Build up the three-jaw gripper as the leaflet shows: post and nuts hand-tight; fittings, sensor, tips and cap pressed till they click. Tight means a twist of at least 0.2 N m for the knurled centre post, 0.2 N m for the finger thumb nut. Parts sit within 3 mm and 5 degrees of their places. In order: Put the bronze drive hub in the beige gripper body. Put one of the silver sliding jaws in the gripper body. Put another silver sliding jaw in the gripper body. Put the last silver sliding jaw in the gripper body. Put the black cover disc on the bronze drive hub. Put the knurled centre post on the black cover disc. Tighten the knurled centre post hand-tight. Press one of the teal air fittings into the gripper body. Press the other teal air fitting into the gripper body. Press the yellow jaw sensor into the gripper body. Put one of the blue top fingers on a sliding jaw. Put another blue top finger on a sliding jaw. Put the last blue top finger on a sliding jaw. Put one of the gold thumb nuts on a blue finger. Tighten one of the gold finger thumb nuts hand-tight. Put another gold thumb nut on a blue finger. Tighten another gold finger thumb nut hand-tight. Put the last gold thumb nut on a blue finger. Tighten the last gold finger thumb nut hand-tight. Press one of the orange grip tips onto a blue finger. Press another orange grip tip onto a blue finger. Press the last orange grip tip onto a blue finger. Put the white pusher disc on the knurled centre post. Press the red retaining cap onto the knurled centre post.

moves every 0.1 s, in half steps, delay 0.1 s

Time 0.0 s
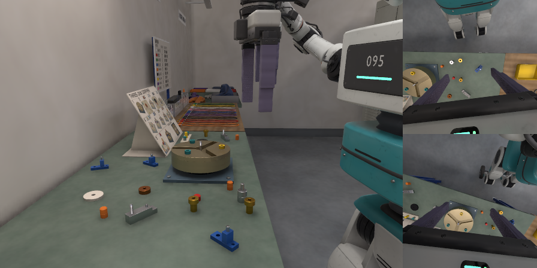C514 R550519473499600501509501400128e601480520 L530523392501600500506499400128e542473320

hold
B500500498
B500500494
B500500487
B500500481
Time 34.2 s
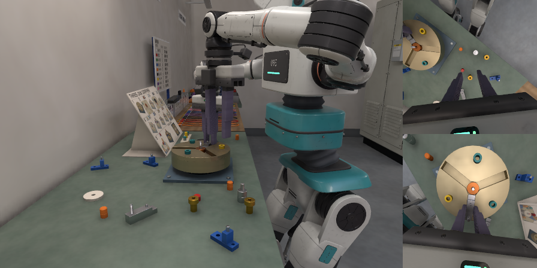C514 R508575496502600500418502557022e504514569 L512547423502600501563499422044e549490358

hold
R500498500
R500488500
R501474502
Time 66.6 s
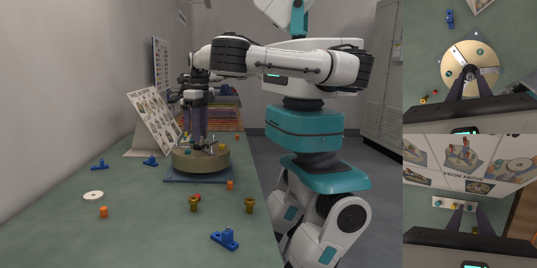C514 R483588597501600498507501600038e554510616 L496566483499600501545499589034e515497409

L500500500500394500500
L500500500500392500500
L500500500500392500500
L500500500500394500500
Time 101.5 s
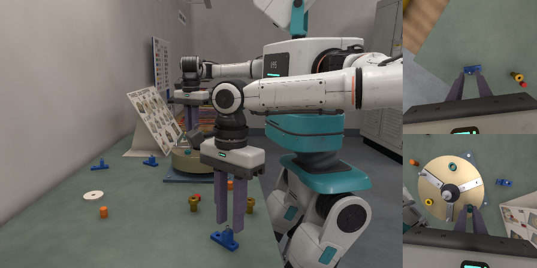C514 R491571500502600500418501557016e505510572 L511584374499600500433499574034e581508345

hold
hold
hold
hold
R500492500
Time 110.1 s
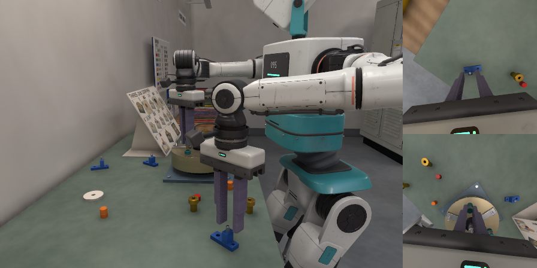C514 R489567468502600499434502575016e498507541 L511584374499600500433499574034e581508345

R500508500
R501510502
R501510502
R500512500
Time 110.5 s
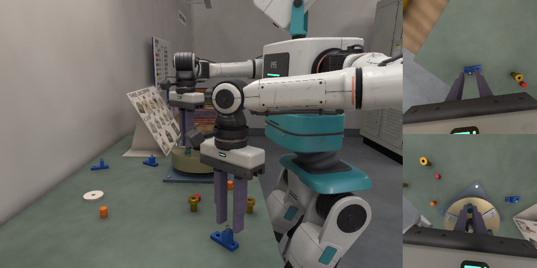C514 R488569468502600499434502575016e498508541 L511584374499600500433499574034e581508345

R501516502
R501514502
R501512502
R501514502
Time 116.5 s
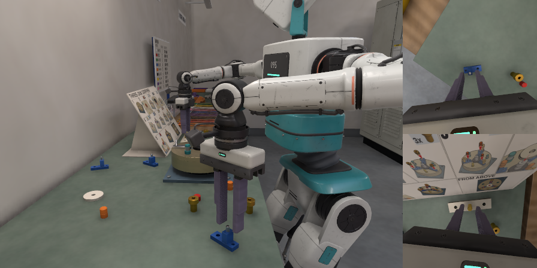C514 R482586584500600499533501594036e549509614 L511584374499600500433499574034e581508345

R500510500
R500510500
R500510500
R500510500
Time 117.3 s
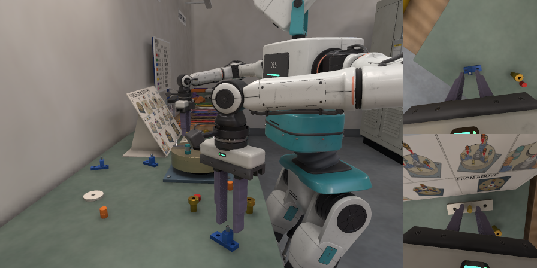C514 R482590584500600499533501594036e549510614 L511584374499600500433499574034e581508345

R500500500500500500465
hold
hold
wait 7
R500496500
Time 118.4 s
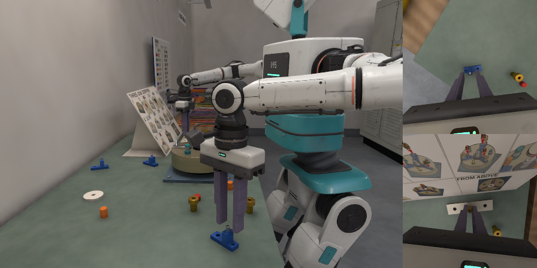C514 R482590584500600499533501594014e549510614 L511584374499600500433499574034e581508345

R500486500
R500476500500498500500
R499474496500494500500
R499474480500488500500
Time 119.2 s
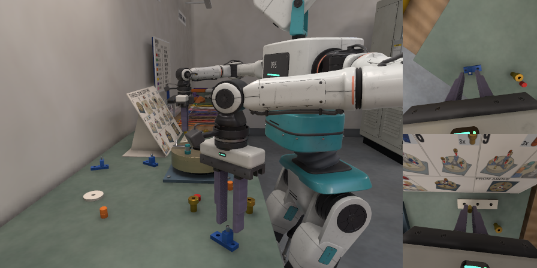C514 R482580572500600499513501599014e542510611 L511584374499600500433499574034e581508345

R514472381499464498500
R520472381499464498500
R524474380497464500500
R530474380499464498500
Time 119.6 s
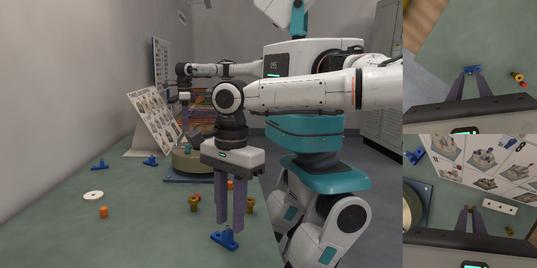C514 R485574546501600500486500599014e528509602 L511584374499600500433499574034e581508345

R537474382499464498500
R541476384500464500500
R546476388498464501500e441488430
R552476391499466498500e443482423
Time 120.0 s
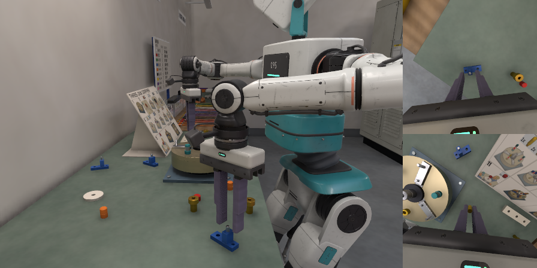C514 R491570524501600500463500593014e517509592 L511584374499600500433499574034e581508345

R556478393499466498500
R560480394499464498500
R565478398497462500500
R566482408499462498500
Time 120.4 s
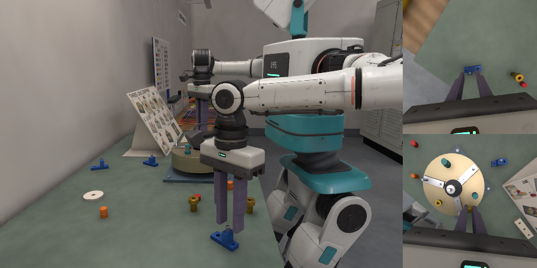C514 R503565500501600501439500580014e505505573 L511584374499600500433499574034e581508345

R562488424499466498500
R547494444499472498500
R530504467497478500500
R516512484499486498500
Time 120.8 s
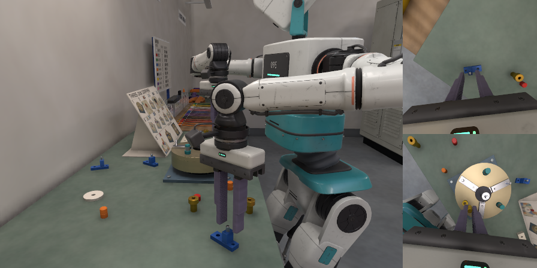C514 R516562483501600501420501560014e499503553 L511584374499600500433499574034e581508345

R506516495
R500514500
R500510500498500501500
R500506500
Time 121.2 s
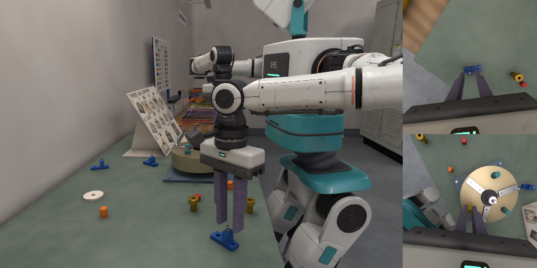C514 R518565481502600500417501556014e499505552 L511584374499600500433499574034e581508345

hold
hold
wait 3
L499502498
R500502500 L496506498
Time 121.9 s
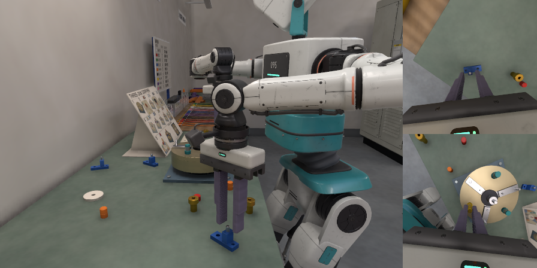C514 R518565481501600500417501556014e499505552 L511584374499600500433499574034e581508345

R500504500 L496510498
R502506499 L496510498500502500500
R502506499 L496510498
R500508500 L496510498
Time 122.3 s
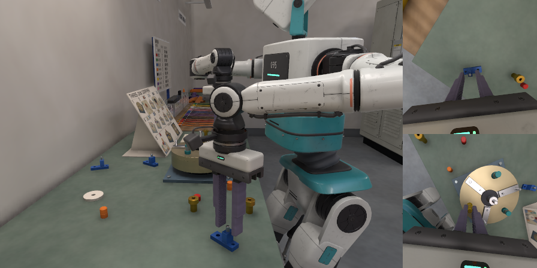C514 R518566481501600500417501556014e499506552 L511585374499600500433499575034e580509345

R500510500 L499510498
R500510500 L500510500
R500514500 L500510500
R498512501 L498512501
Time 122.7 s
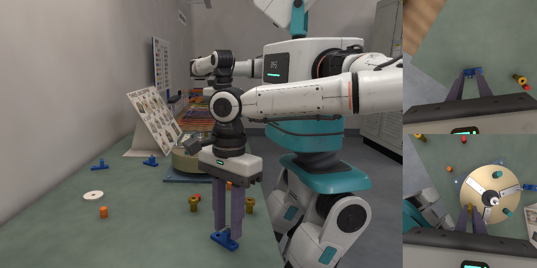C514 R518568481501600500417501556014e499507552 L510588374499600500434499575034e580509345

R500510500 L498510501
R500510500 L500506500
R500514500
R500500500
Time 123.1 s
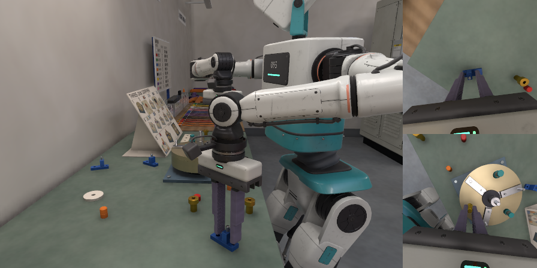C514 R518569482501600500417501556014e499508553 L510590374499600500434499575034e579509345

hold
hold
hold
hold
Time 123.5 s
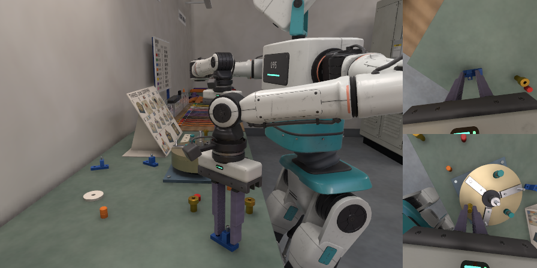C514 R518569482501600500417501556014e499508553 L510590374499600500434499575034e580510345

hold
R499500498500500500519 L500500500500500500466
hold
hold
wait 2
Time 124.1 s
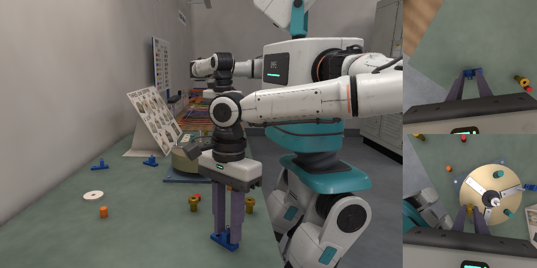C514 R518569481501600500417501556032e499508553 L510590374499600500434499575026e580510345

hold
hold
R501494502 L498496501500502500500
R501486502 L498488501500506500500
R500476500 L499482508500518500500
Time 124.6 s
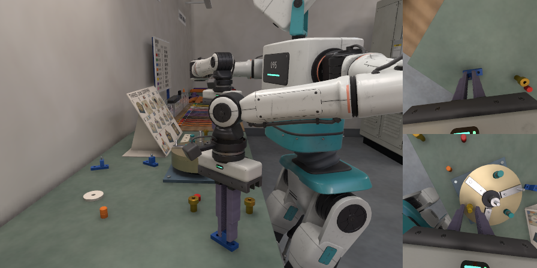C514 R518569481501600500417501556033e499507553 L510590374499600500434499575013e580510345

R496468498500502500500 L500482518500536500500
R484468493497508503500 L497480534500556500500
R463474487494514505500 L494476549500568500500
R439476481491518508500 L493472563500574500500
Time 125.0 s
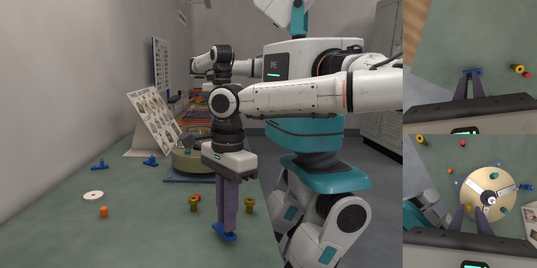C514 R516563481500600499419501558033e499504552 L509585378499600500456499590013e578509345

R417476476489520509500 L492470572502576499500
R403478478489522509500 L492470577502576499500
R392482481489522512500 L492470580502576499500e445490515
R389488486490522513500 L493470582500576500500e440484519
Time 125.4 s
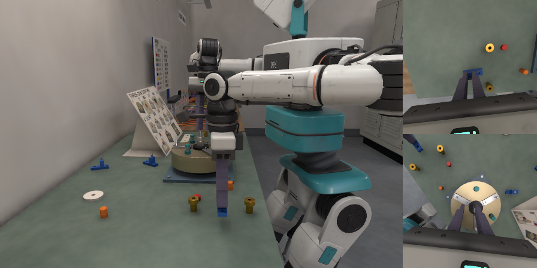C514 R497557475493599491430501571033e499502554 L508578397500600501519499598013e565508349

R389494489490522513500 L493470582501576502500
R390500493492522512500 L493470582502576499500
R389506499492522512500 L494470583502576499500
R389512505490522513500 L493472585502576499500
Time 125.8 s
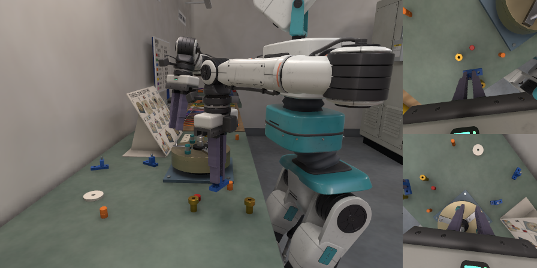C514 R472556474483598487443501582033e499502553 L507572416500600501570499572013e551506355

R390516509492522515500 L494472586502576499500
R393520512494522515500 L493470585501576502500
R394524517494520515500 L494472583501576502500
R396530522494520515500 L494474583502576499500e441484560
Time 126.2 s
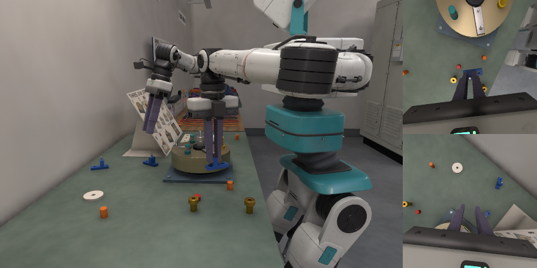C514 R451559475473595486455501589033e499504552 L507566433501600501596499528013e540504364

R398534525494522515500 L494472583502576499500e447480561
R401540529494520515500 L495474580501576502500
R404542532496520514500 L494476576501576502500
R409544535496520514500 L492476575500576500500
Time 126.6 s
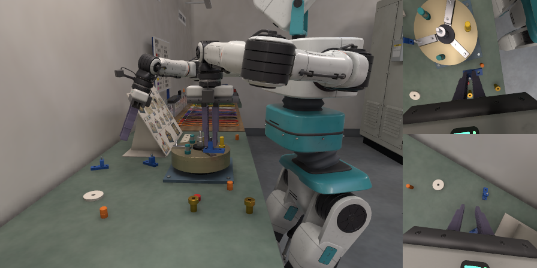C514 R429566481462592488470500595033e499508549 L507560451502600500596499471013e528500378

R416546534497520515500 L494478573502576499500
R431544532499518514500 L495484562503574500500
R448536525498516513500 L494492549501568502500
R464528520499512511500 L496500532501552502500
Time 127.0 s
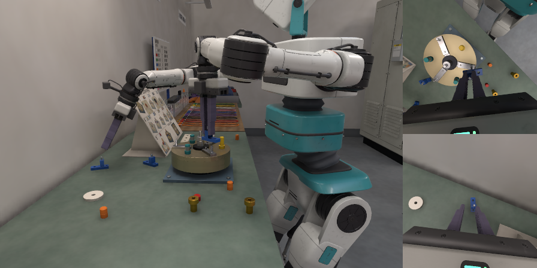C514 R410577489452587493486500599033e499514543 L507556467502600500559499420013e519499394

R478522511499510508500 L499508517500534500500
R488518505500508506500 L500512503500518500500
R496514501 L500514500
R498510501 L500512500
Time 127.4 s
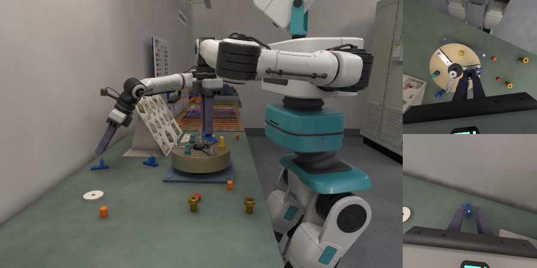C514 R405581492447585496492500600033e499516542 L507557470502600499540499408013e518500396

R500506500 L500510500
R500504500
hold
hold
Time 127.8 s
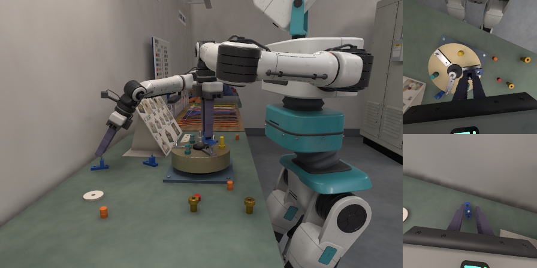C514 R405582492447584496492500600033e499517541 L507559470502600499540499408013e518501396

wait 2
R502500499
R503504497 L501502502
R502508496
R500510497 L501506502
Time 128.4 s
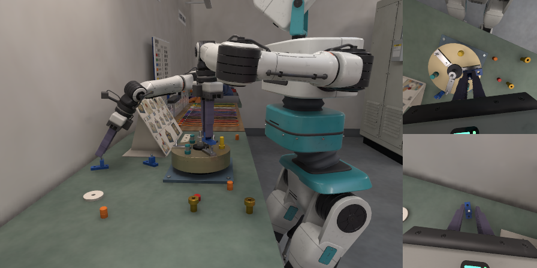C514 R405583492447584496492500600033e499517542 L507559470502600499540499408013e518501396

R500508500 L500508500
R500508500 L500510500
R500510500 L500510500
R502510499 L500510500
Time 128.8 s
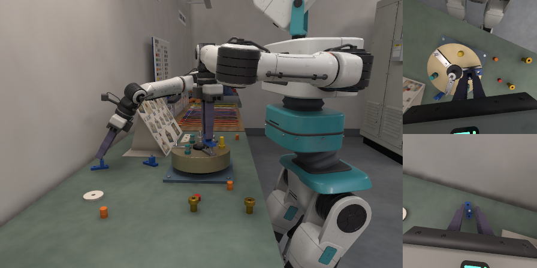C514 R405585491447584496492500600033e499518541 L507561470502600499540499408013e518502396

R500508500 L500510500
R500504500 L500510500
L500510500
L500510500
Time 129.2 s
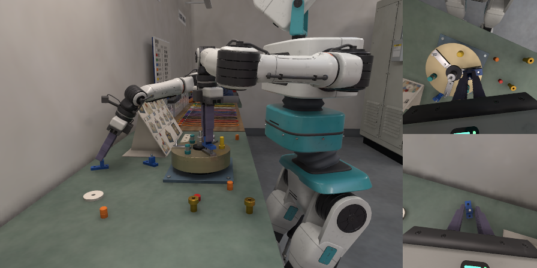C514 R405586491447584496492500600033e499519541 L507563470502600499540499408013e518503396

L500512500
L500512500
L500510500
L500510500
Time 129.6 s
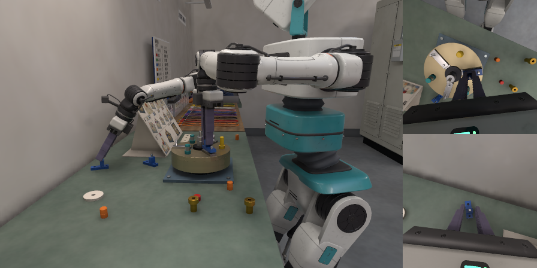C514 R405586491447584496492500600033e499519541 L507566470502600499540499408013e518505396

L500510500
L500500500
hold
hold
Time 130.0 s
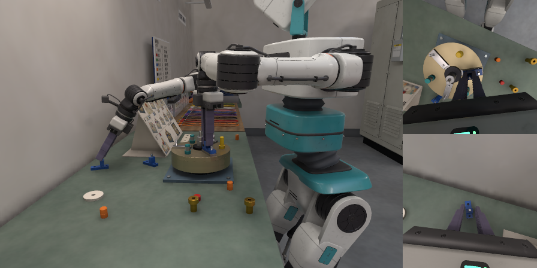C514 R405586491447584496492500600033e499519541 L507567470502600499540499408013e518505396

hold
hold
hold
R500500500500500500468 L500500500500500500515
L500500500500500500508
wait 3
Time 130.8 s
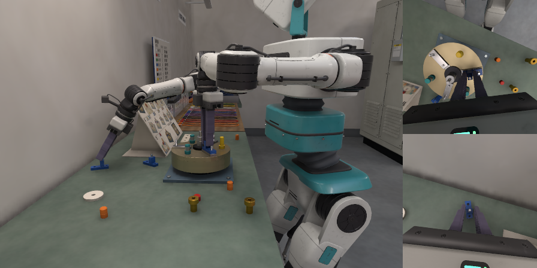C514 R405586491447584496492500600016e499519541 L507567470502600499540499408028e518505396

hold
hold
R500490500500498500500 L500494500
R502474499500496500500 L500486500
R505446496500488500500 L502474499
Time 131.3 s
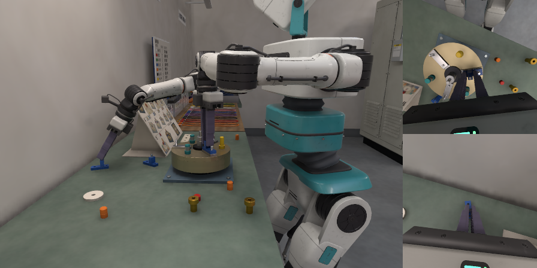C514 R405586491447584496492500600007e499519541 L507566470502600499540499408021e518505396

R509424492500478500500 L502464499
R520402486500462500500 L500466497500496500500
R534392479499446498500 L496476493500492500500
R552394472499432498500 L492490475500486500500
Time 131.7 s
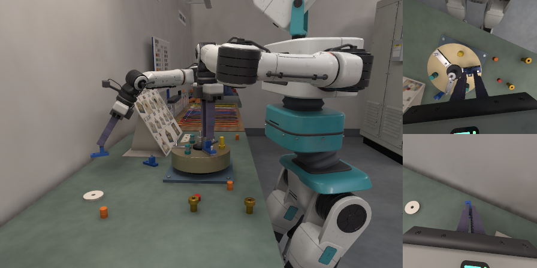C514 R408570489448584487475500597007e499512548 L507560470502600500541499409021e518501396

R565408466502424499500 L492502457500480500500
R574426464502420499500 L493512436500474500500
R582442464499418498500 L495520420500470500500
R588456471499418498500 L500524411500468500500
